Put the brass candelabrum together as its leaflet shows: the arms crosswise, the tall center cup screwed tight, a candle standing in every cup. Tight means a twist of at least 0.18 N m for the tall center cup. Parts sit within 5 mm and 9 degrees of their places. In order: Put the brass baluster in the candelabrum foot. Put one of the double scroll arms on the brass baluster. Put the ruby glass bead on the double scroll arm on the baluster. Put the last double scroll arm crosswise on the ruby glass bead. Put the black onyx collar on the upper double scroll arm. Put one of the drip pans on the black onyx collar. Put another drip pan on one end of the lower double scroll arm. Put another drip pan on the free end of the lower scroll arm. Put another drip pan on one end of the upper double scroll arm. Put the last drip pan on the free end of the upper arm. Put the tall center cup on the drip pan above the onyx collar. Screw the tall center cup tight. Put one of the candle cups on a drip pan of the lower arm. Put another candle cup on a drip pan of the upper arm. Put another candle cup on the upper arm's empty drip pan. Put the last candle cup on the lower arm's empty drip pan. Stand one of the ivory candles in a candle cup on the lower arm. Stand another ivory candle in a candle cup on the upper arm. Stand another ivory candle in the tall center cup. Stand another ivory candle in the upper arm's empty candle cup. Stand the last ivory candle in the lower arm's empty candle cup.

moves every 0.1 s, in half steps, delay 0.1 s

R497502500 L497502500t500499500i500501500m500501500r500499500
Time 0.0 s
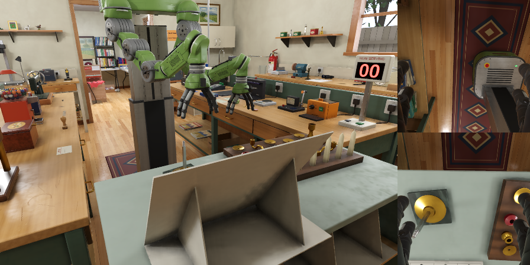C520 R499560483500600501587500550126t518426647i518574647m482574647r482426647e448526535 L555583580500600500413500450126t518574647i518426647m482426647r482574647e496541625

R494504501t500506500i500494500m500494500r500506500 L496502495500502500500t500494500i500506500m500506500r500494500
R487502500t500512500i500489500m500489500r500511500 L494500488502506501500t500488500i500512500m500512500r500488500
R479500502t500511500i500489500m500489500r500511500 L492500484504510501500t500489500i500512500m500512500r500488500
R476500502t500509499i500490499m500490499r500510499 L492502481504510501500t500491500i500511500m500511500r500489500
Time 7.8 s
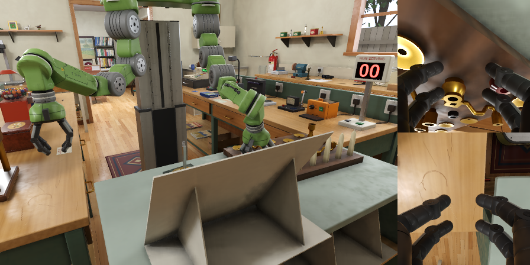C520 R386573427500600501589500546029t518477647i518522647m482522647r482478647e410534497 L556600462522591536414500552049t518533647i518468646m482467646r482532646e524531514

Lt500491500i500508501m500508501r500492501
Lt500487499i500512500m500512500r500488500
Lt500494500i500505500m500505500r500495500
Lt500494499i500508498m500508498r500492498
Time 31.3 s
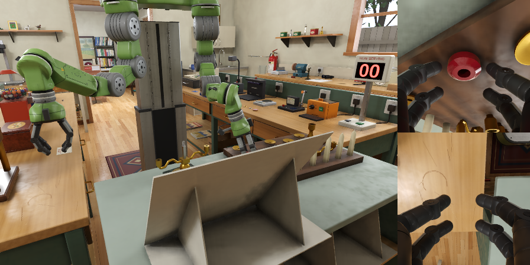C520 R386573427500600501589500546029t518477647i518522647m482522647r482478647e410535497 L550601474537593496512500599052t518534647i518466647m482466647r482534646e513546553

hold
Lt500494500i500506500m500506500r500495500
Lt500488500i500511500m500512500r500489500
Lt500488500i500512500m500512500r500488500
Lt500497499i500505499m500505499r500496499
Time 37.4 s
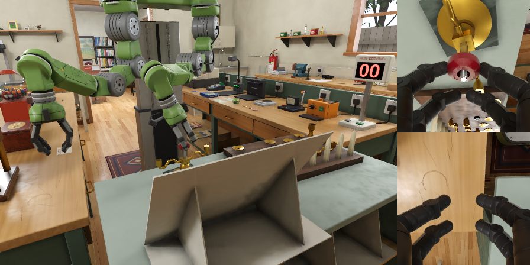C520 R386573427500600501589500546029t518477647i518522647m482522647r482478647e410535497 L490579450536593511471500596032t518523647i518475646m482490642r482511643e491519517

L501544503t500487495i500520493m500504498r500496498
L501546503t500486495m500504498r500496498
L499536502t500490497i500515495m500502499r500498499
L499522502t500497500i500505499m500499501r500501501
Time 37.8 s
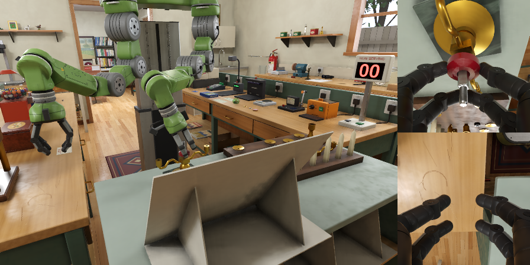C520 R386573427500600501589500546029t518477647i518522647m482522647r482478647e410535497 L490587450536592511471500596032t518523646i518475646m482493641r482508641e490521516

L501508503t500501500i500499500m500498501r500502501
Lt500501500m500497501r500503501
Lt500502500i500498500m500496501r500504501
Lt500502500i500498500m500496501r500504501
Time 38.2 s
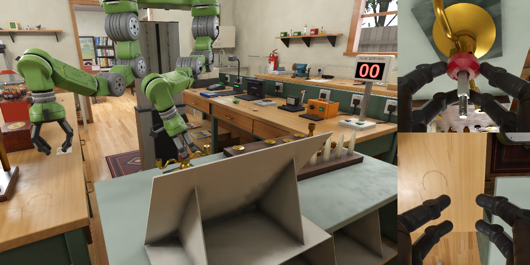C520 R386573428500600501589500546029t518477647i518522647m482522647r482478647e410535497 L489589450536593511471500596036t518525647i518474647m482491642r482510642e490522516

Lt500506500i500495500m500491502r500509502
Lt500509500i500491500m500481503r500518503
Lt500507500i500493500m500481503r500518503
Lt500503500i500497500m500485502r500514502
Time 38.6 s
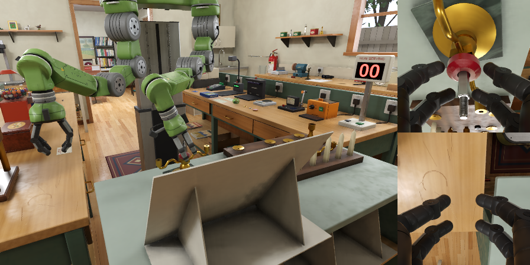C520 R386573427500600501589500546029t518477647i518522647m482522647r482478647e410535497 L489589450536593511471500596049t518532647i518467647m482478645r482522645e490522516

Lm500492501r500508501
Lm500496501
hold
hold
L505476503m500499500r500501500
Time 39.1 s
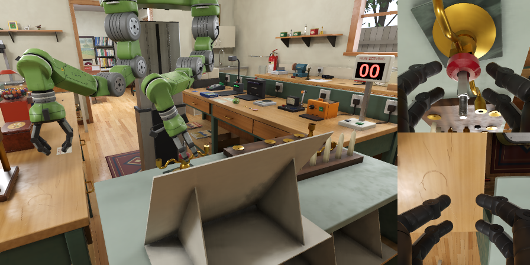C520 R386573427500600501589500546029t518477647i518522647m482522647r482478647e410535497 L489589450536593511471500596052t518534647i518466647m482467646r482533646e490522516

L515452506499504502500t500497500i500503500m500503500r500498500
L544450513498512503500t500495500i500508500m500505500r500496500
L575464522499518504500t500495500i500505500
L598484526500524507500t500495500i500505500m500505500r500496500
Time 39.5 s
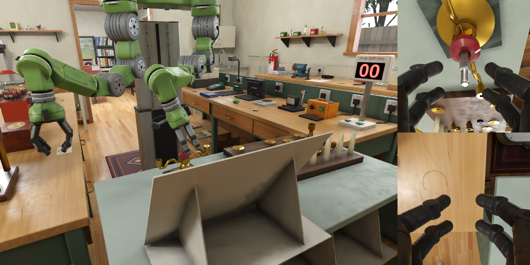C520 R386573427500600501589499546029t518477647i518522647m482522647r482478647e410535497 L493581450535593508475501597047t518531647i518468647m482469647r482532646e493522520

L610502527499528509500t500494500i500505500m500505500r500496500
L614512528500530507500m500505500r500496500
L612512528502530508500r500496500
L612510528502530508500t500495498i500507498m500507498r500494499
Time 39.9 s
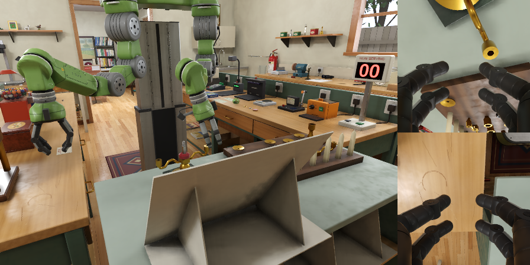C520 R386573428500600501589500546029t518477647i518522647m482522647r482478647e410535497 L515580456530595501495501600034t518525647i518475647m482474647r482527646e504529531

L612508528502530508500t501500500i500501500m500501500r500498500
L613510529502530508500t500501500i500499500
L613512529502530508500r500501501
L612512528502532508500
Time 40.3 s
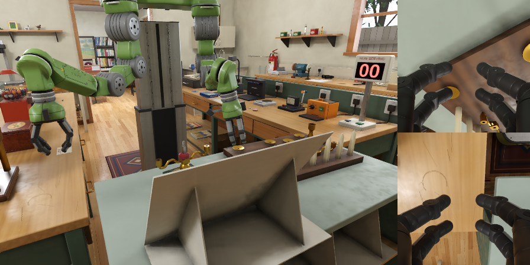C520 R386573427500600501589499546029t518477647i518522647m482522647r482478647e410535497 L539581461523597496517500599029t519523646i518478646m482478646r482523646e514534539

L610508527503532507500m500499500
L611508525503530507500
L612510524503530507500
L614512525504530508500
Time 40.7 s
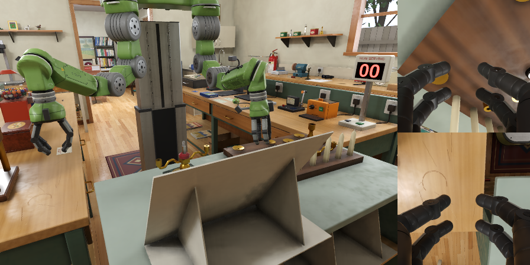C520 R386573428500600501589500546029t518477647i518522647m482522647r482478647e410535497 L563583466515599493539500592032t518524646i518476646m482476646r482524647e523535540

L614512525505530506500
L613510527505530506500
L609510529505530506500
L611510530505530506500
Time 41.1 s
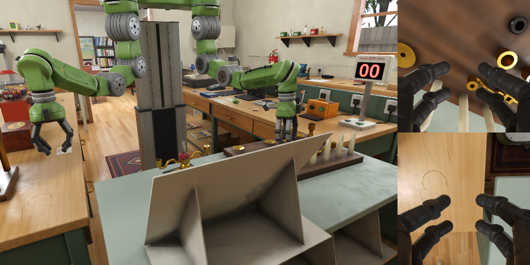C520 R386573427500600501589500546029t518477647i518522647m482522647r482478647e410535497 L587586471507600495558500581032t518524646i518476646m482476646r482524647e537532536

L611510530505530506500
L604516525505528503500
L588526520504524501500
L555538511503516499500
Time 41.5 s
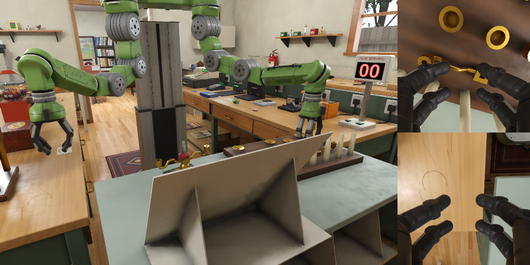C520 R386573428500600501589500546029t518477647i518522647m482522647r482478647e410535497 L610588477501600498574501567032t518524646i518476646m482476646r482524647e554525531

L524542507501508498500
L505530503
hold
hold
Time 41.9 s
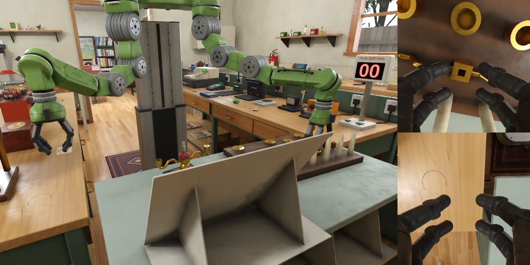C520 R386573428500600501589500546029t518477647i518522647m482522647r482478647e410535497 L618596479500600500579500561032t518524646i518476646m482476646r482524647e560523529

L496500502500500500500
hold
L500502500
L500502500
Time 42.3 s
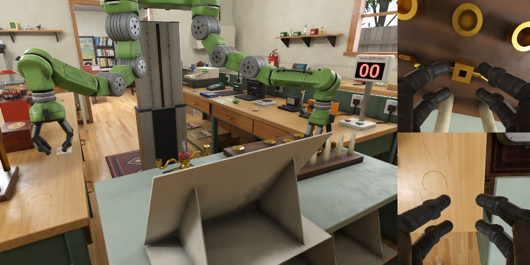C520 R386573428500600501589500546029t518477647i518522647m482522647r482478647e410535497 L617595479500600500579500561032t518524646i518476646m482476646r482524647e560523529

L499504502
L499518502
L499532502
L499538502
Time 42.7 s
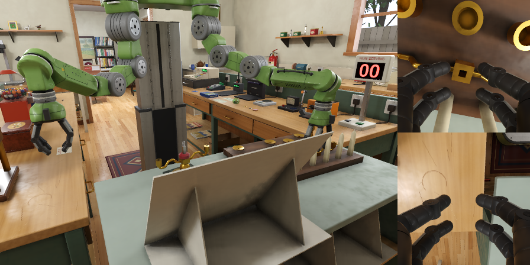C520 R386573428500600501589500546029t518477647i518522647m482522647r482478647e410535497 L618597478500600500579500561032t518524646i518476646m482476646r482524647e560523529

L498534499
L498522499
hold
L498506503
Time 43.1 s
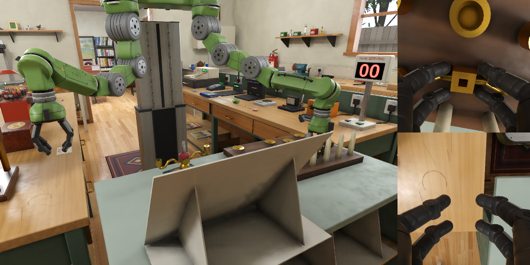C520 R386573428500600501589500546029t518477647i518522647m482522647r482478647e410535497 L618603478500600500579500561032t518524646i518476646m482476646r482524646e561523528

Lt500498500i500502500m500502500r500498500
Lt500492500i500508500m500508500r500492500
Lt500496500i500503500m500502500r500498500
Lt500495498i500508498m500508498r500491498
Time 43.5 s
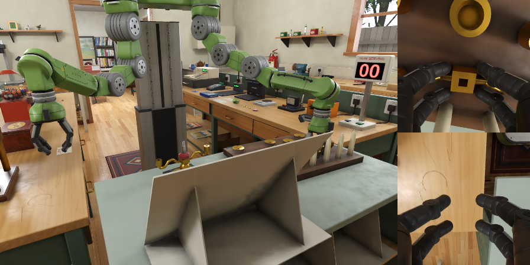C520 R386573428500600501589500546029t518477647i518522647m482522647r482478647e410535497 L618603478500600500579500561028t518521646i518478646m482478646r482522646e561523528

Lt500492496i500513495m500512495r500487495
Lt500489496i500517494m500516494r500484494
L498502503r500489495
L498486503t500491498i500516495r500489496
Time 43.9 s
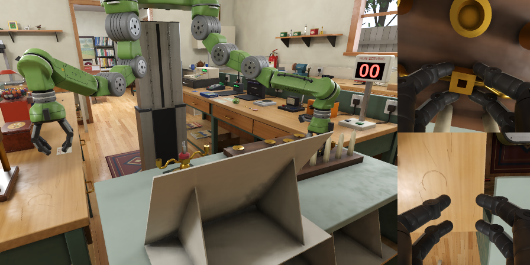C520 R386573428500600501589500546029t518477647i518522647m482522647r482478647e410535497 L618603478500600500579500561019t518516645i518481645m482490642r482513644e561523527

L498470503t500494498
L501462503m500503499
L499464502i500515494
L499478502
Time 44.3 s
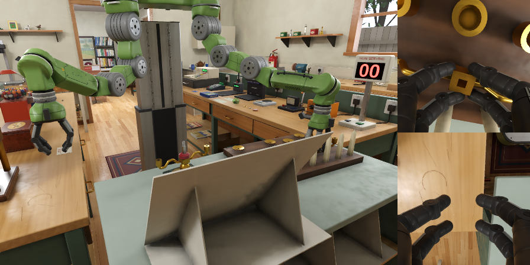C520 R386573428500600501589500546029t518477647i518522647m482522647r482478647e410535497 L617598478500600500579500561013t519512644i518483646m482494641r482513644e560523529

hold
hold
hold
hold
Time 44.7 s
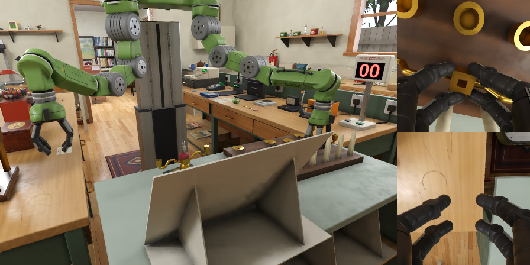C520 R386573428500600501589500546029t518477647i518522647m482522647r482478647e410535497 L617596478500600500579500561013t519512644i518483646m482495641r482513644e560523529

L498498503
L496498502
hold
hold
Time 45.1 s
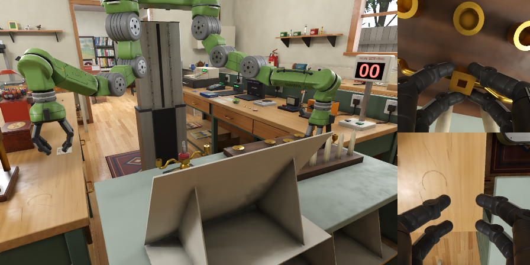C520 R386573428500600501589500546029t518477647i518522647m482522647r482478647e410535497 L617596478500600500579500561013t519512644i518483646m482495641r482513644e560523529

hold
L476494496500506500500
L449488489500514500500
L421482484500522500500
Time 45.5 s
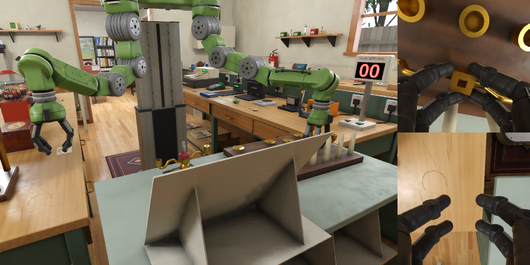C520 R387573428500600501589500546029t518477647i518522647m482522647r482478647e410535497 L614595477500600500581500558013t519512644i518483646m482495641r482513644e558524529

L403476479499528502500
L393474475499530502500
L394476473501532503500
L397478473501532503500
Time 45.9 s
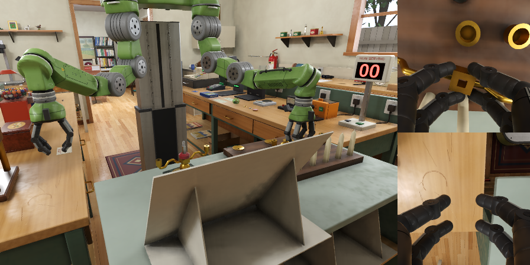C520 R386573428500600501589500546029t518477647i518522647m482522647r482478647e410535497 L594590472500600499591500541013t519512644i518483646m482495641r482513644e546530532

L398480476501532503500
L398480479501532503500
L399478481501532503500
L396476482501532503500
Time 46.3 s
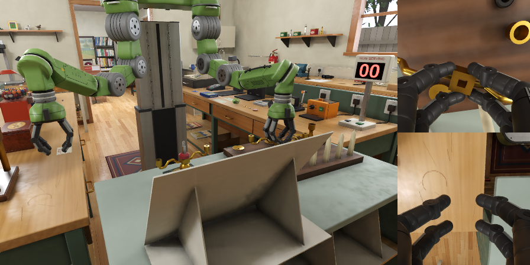C520 R386573427500600501589500546029t518477647i518522647m482522647r482478647e410535497 L573585467499600499598501519013t519512644i518483646m482495641r482513644e534532533

L394478481501532503500e461498497
L395478479501532503500e463498494
L397480477501532503500
L398476476501532503500
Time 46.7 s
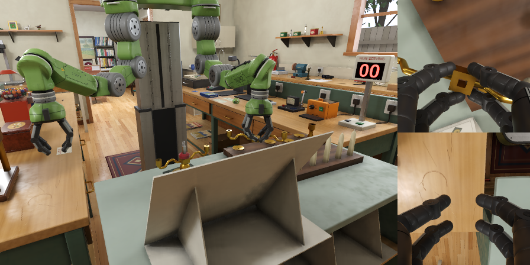C520 R386573428500600501589500546029t518477647i518522647m482522647r482478647e410535497 L551580463499600499600501496013t519512644i518483646m482495641r482513644e525532534

L395476476501532503500
L396474475501532503500
L393476475501530503500
L393476475501530503500
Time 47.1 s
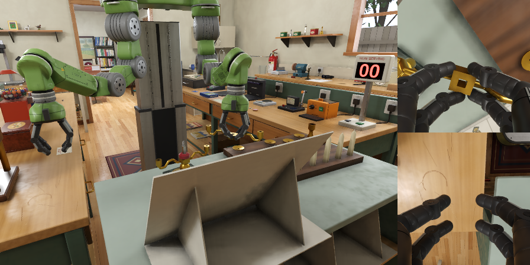C520 R386573427500600501589500546029t518477647i518522647m482522647r482478647e410535497 L528575457498600500596502473013t519511644i518483646m482495641r482513644e517530532

L393474475501532503500
L395474476501532503500
L398476479499530502500
L398476479499530502500
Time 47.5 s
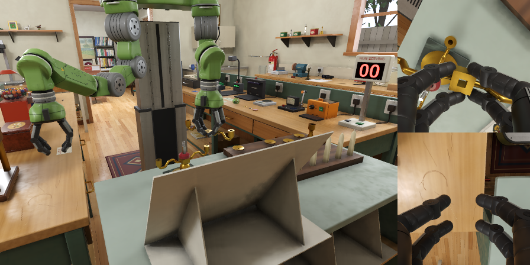C520 R386573427500600501589500546029t518477647i518522647m482522647r482478647e410535497 L505570451497600502587503451013t519511644i518483646m482495641r482513644e509525526

L402478481501530503500
L423482486501524503500
L448488491499516502500
L476494496
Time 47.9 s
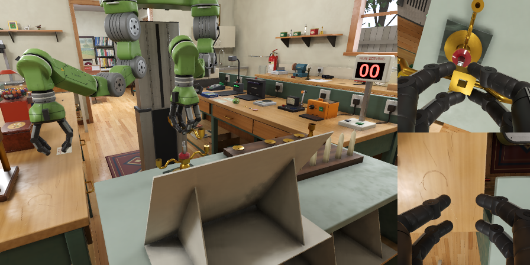C520 R386573427500600501589500546029t518477647i518522647m482522647r482478647e410535497 L487566447497600503576504435012t519511644i518483646m482495641r482513644e501520520

L494498501499502502500
hold
hold
hold
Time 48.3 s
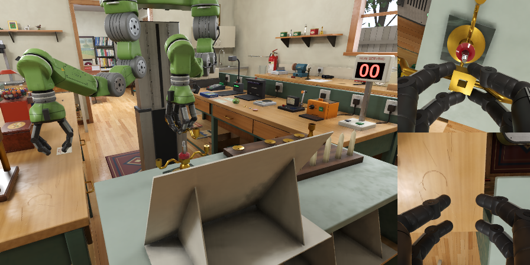C520 R386573427500600501589500546029t518477647i518522647m482522647r482478647e410535497 L485565446496600503575504434012t519511644i518483646m482495641r482513644e499519520

hold
L504510505
L508520510502498501500
L510522514
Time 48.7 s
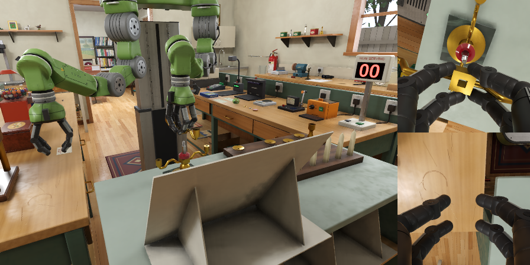C520 R386573427500600501589500546029t518477647i518522647m482522647r482478647e410535497 L485567447496600503575505434012t519511644i518483646m482495641r482513644e499520520

Re499494497 L509520511e505516503
L505524506
L501534506
L499534504
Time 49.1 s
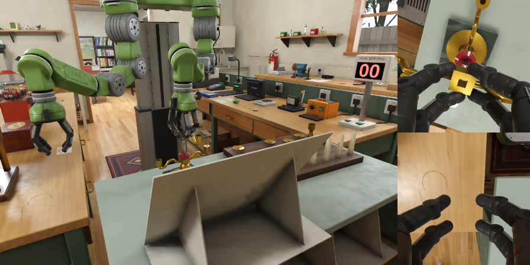C520 R386573428500600501589500546029t518477647i518522647m482522647r482478647e410535497 L486572448496600503575505435012t519511644i518483646m482495641r482513644e500524521

L501536506
L501534503
L502532501
L502518501
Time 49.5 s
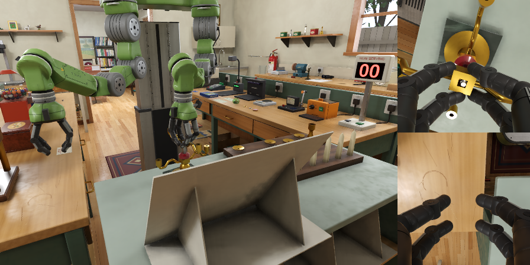C520 R386573427500600501589500546029t518477647i518522647m482522647r482478647e410535497 L486579448496600503575505435012t519511644i518483646m482495641r482513644e500528522

L502510504
hold
hold
hold
hold
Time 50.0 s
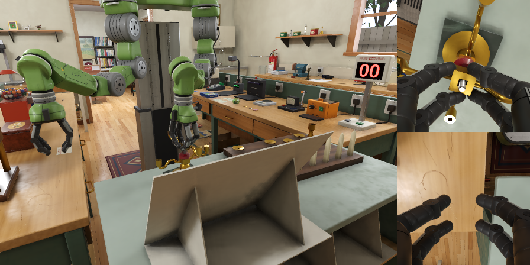C520 R386573427500600501589500546029t518477647i518522647m482522647r482478647e410535497 L486581448496600503575505435012t519511644i518483646m482495641r482513644e501529522

hold
L502498504
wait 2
L501510506e501490498
L501522506
L501526506
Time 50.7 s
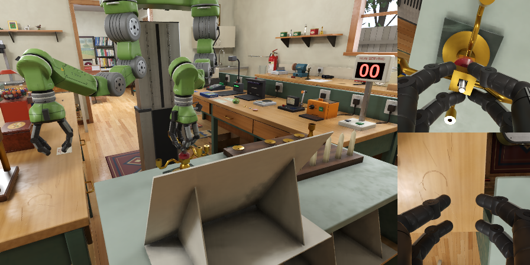C520 R386573427500600501589500546029t518477647i518522647m482522647r482478647e410534497 L486582448496600503576505435012t519511644i518483646m482495641r482513644e501529522

L501524506
L502514504500506500500t499499500i500510496m500498501r500493497
L502506504500512500500t499505502i500503499m500490504r500501500
L501504506500514500500t499511503i500495501m500483505r500509502
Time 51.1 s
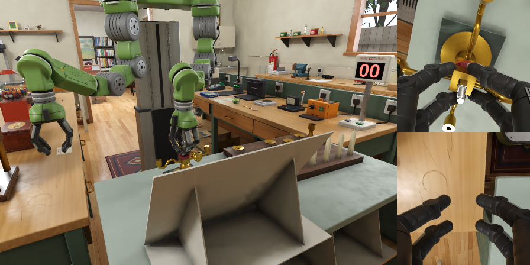C520 R386573427500600501589500546029t518477647i518522647m482522647r482478647e410534497 L486586448496600503574505433013t519512644i518483646m482495641r482513644e501530523

L502504504500514500500t500512503i500494501m500482505r500510502
Lt500511502i500493501r500510502
Li500496501m500495501r500507502
Lt500501500i500499500m500499500r500502500
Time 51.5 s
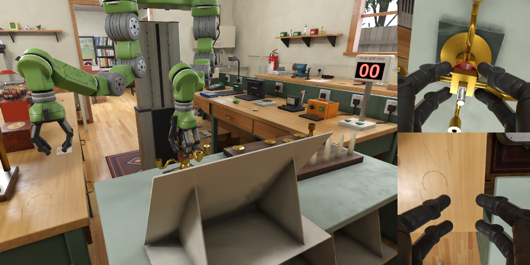C520 R386573427500600501589500546029t518477647i518522647m482522647r482478647e410534497 L487586448496600504568506427031t519524647i518477647m482477647r482523647e501530522

Lt500498500r500499500
L499498504
L499484504
L501466503
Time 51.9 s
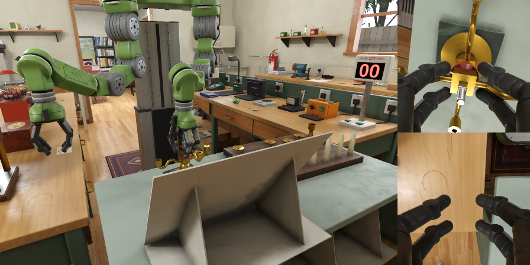C520 R386573427500600501589500546029t518477647i518522647m482522647r482478647e410534497 L487585449496600504568506427031t519523647i518477647m482477647r482524647e501530522

L503446502
L502438504
L501448503
L501464503
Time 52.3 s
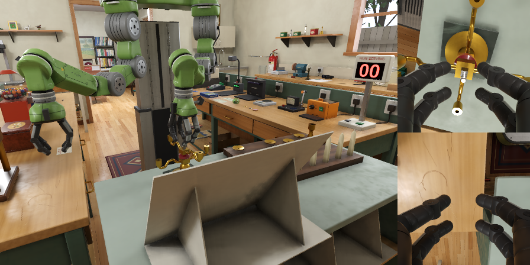C520 R386573427500600501589500546029t518477647i518522647m482522647r482478647e410534497 L487574449496600503568505427030t519523647i518477647m482477647r482523647e501526522

L501482503
hold
hold
hold
hold
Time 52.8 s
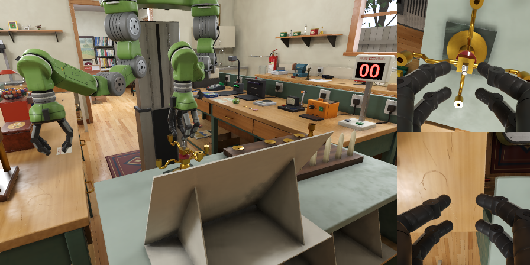C520 R386573427500600501589500546029t518477647i518522647m482522647r482478647e410534497 L487570448496600504568506427030t519523647i518477647m482477647r482523647e500523522

Lt500502501i500498501m500498501r500502501
Lt500514504i500486504m500486504r500514504
Lt500530504i500467504m500468504r500532504
Lt500539500i500456499m500457499r500543499
Lt500534496i500463496m500463496r500537496
